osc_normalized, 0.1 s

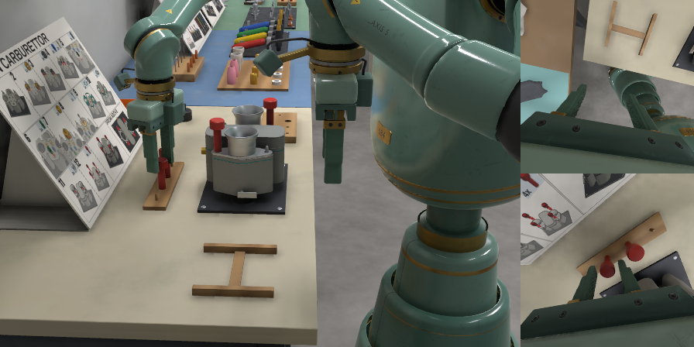R 518 -124 62, 0 0 -100, -62 -78 0, 38. L 325 246 193, 0 0 -100, -28 -96 0, 72. Base. Camera 590 1008 529, -20 -89 -40, -98 22 -1

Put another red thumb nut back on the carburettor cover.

[0.000, 0.000, 0.000, 0.000, 0.000, 0.000, 0.35, 0.000, 0.000, 0.000, 0.000, 0.000, 0.000, -0.31, 0.000, 0.000, 0.000]
